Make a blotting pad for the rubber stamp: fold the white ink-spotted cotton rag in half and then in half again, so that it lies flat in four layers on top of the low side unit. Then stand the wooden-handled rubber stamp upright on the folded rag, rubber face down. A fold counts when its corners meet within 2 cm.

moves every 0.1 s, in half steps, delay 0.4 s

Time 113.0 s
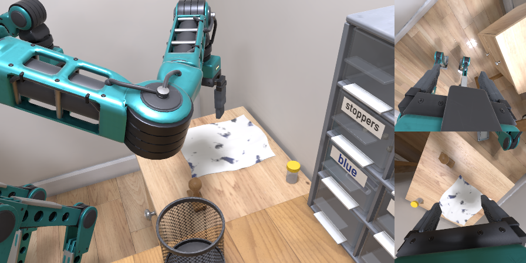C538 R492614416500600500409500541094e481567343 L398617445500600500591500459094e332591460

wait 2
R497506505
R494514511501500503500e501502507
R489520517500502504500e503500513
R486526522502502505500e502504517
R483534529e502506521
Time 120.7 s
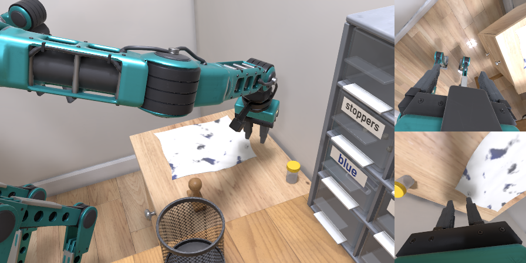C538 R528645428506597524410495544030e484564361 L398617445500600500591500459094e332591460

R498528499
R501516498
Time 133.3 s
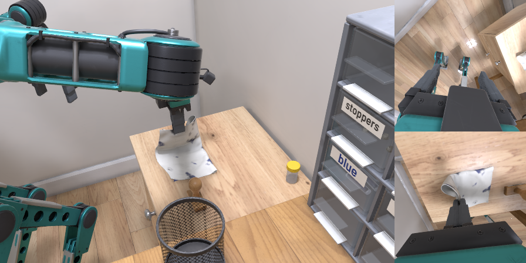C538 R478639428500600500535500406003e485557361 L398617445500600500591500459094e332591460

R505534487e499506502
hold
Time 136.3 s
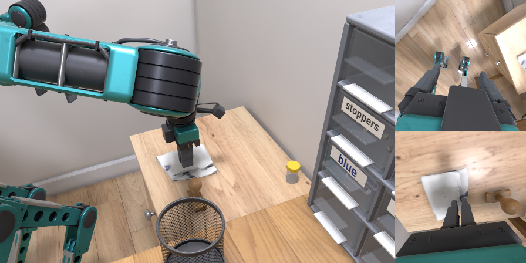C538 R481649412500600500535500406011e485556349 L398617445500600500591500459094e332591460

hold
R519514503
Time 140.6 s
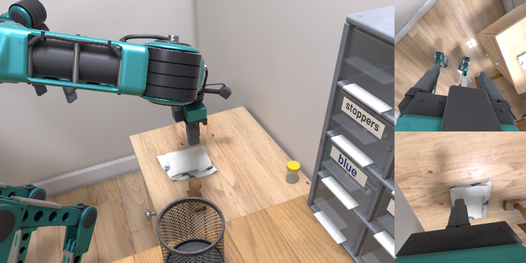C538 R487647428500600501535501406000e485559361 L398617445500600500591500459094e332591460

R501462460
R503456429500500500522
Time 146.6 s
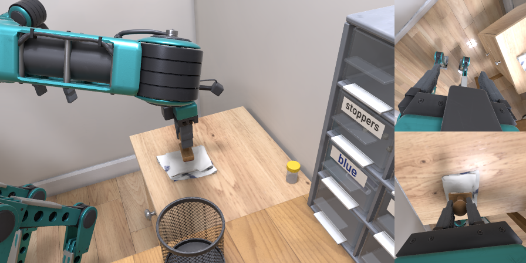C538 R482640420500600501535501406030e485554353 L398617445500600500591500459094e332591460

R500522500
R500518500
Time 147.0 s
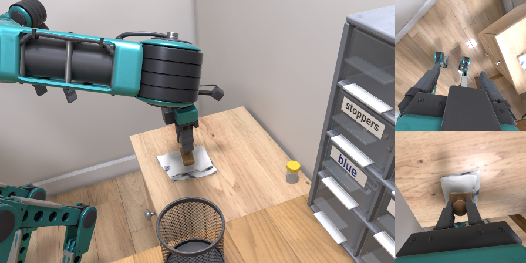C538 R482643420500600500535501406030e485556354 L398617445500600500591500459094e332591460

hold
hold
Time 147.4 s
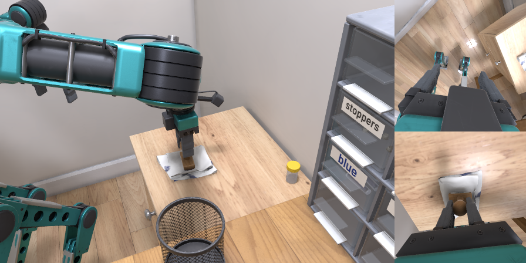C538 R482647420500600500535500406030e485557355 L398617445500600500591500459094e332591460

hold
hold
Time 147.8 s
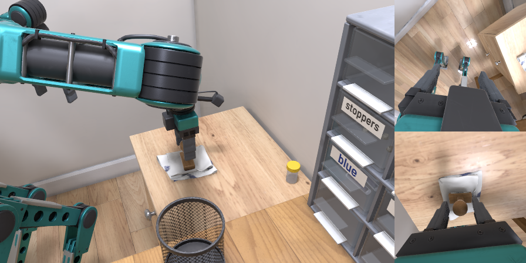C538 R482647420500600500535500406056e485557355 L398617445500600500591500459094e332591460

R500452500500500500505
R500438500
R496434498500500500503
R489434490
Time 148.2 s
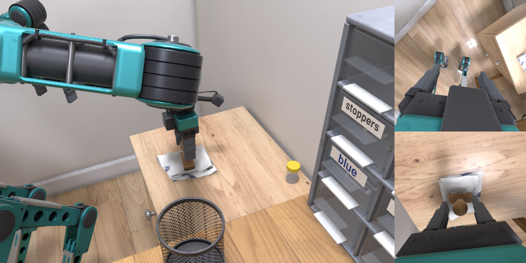C538 R482647420500600500535500406056e485557355 L398617445500600500591500459094e332591460

R479436480
R467444472
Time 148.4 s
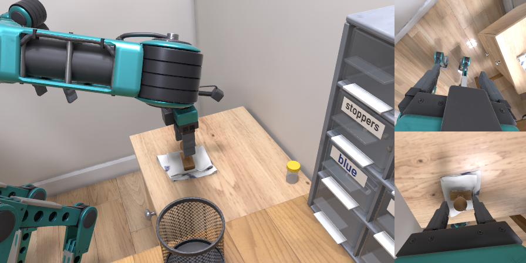C538 R482642420500600501535501406056e485555353 L398617445500600500591500459094e332591460

R458452467
R454460463
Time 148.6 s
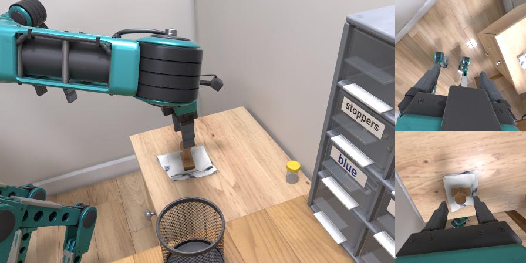C538 R482635420500600501535501406061e485553351 L398617445500600500591500459094e332591460

R455468461
R472482476
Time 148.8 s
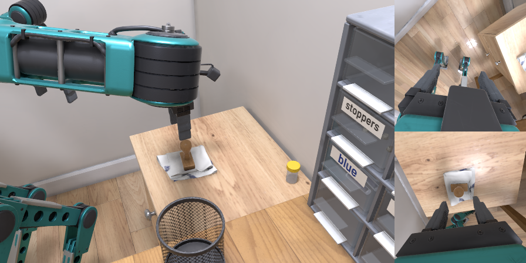C538 R479627417500600501535501406059e485550347 L398617445500600500591500459094e332591460

R490494493
hold
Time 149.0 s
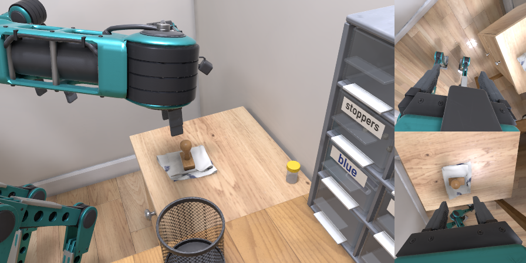C538 R475622414500600501535501406059e484548343 L398617445500600500591500459094e332591460

hold
hold
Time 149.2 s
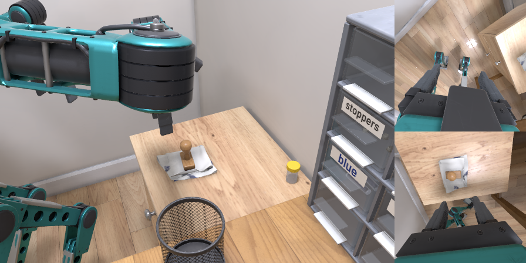C538 R470618409500600501535501406059e483547338 L398617445500600500591500459094e332591460

hold
hold
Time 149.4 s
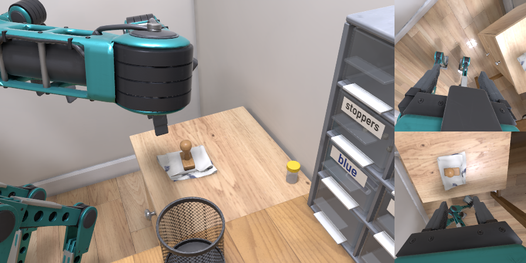C538 R469617409500600501535501406059e483546338 L398617445500600500591500459094e332591460

hold
hold
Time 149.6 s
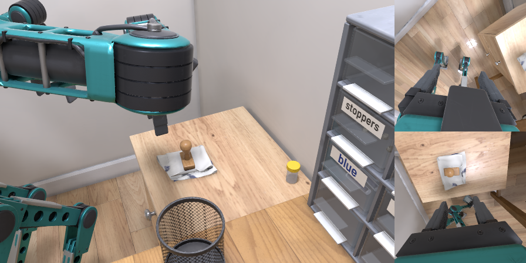C538 R469617408500600501535501406059e483546338 L398617445500600500591500459094e332591460

hold
hold
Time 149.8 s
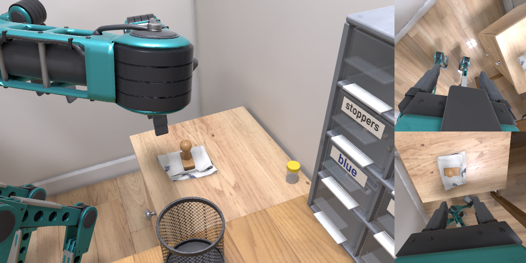C538 R469617409500600501535501406059e483546338 L398617445500600500591500459094e332591460

hold
hold
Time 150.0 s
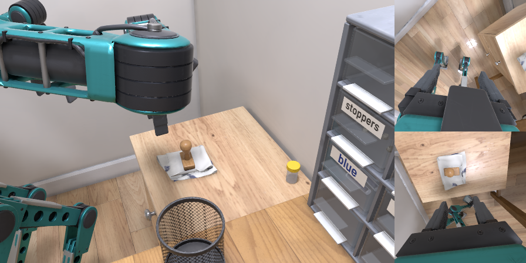C538 R469617409500600501535501406059e483546338 L398617445500600500591500459094e332591460

done
